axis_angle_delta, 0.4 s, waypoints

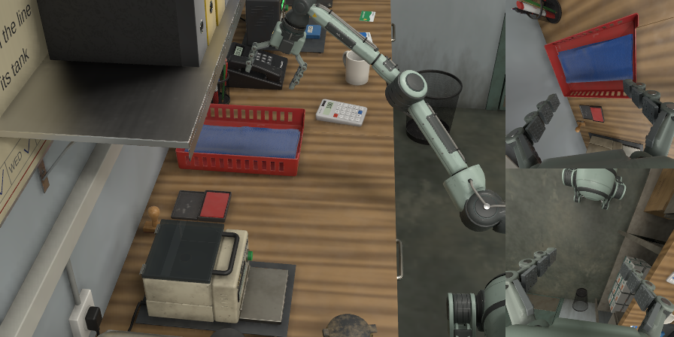R 481 29 242, 0 0 -100, 0 100 0, 116. L 402 770 237, 0 37 -93, 0 -93 -37, 116. Camera -1293 550 1256, 78 13 -61, 14 -99 -3

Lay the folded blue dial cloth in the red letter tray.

done
